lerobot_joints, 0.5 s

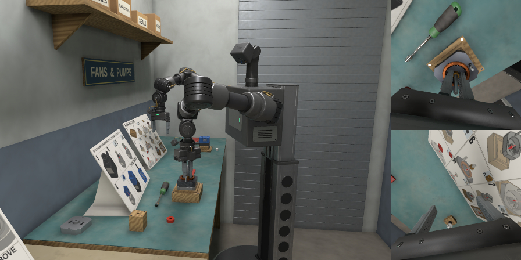R joints 124 50 -125 110 -75 16 94, 483 -391 987, 0 0 -100, 78 -62 1, 94. L joints 107 29 -115 129 -68 1 119, 410 201 901, 0 0 -100, -93 -37 0, 15. Torso joints 702. Base. Camera 612 1471 1344, -18 -97 -19, -98 18 0
{"right_j1.pos": 123.8, "right_j2.pos": 50.2, "right_j3.pos": -125.5, "right_j4.pos": 109.8, "right_j5.pos": -75.0, "right_j6.pos": 16.4, "right_j7.pos": 93.7, "right_grip.pos": 85, "left_j1.pos": 106.7, "left_j2.pos": 28.8, "left_j3.pos": -115.2, "left_j4.pos": 129.3, "left_j5.pos": -67.9, "left_j6.pos": 0.9, "left_j7.pos": 119.2, "left_grip.pos": 14, "t1.pos": 702.0, "forward.pos": 0.0, "left.pos": 0.0, "turn_left.pos": 0.0}

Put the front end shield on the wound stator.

{"right_j1.pos": 123.8, "right_j2.pos": 50.3, "right_j3.pos": -125.5, "right_j4.pos": 109.9, "right_j5.pos": -75.0, "right_j6.pos": 16.4, "right_j7.pos": 93.7, "right_grip.pos": 85, "left_j1.pos": 108.5, "left_j2.pos": 29.0, "left_j3.pos": -114.3, "left_j4.pos": 130.0, "left_j5.pos": -68.5, "left_j6.pos": 2.9, "left_j7.pos": 119.8, "left_grip.pos": 27, "t1.pos": 702.1, "forward.pos": 0.0, "left.pos": 0.0, "turn_left.pos": 0.0}
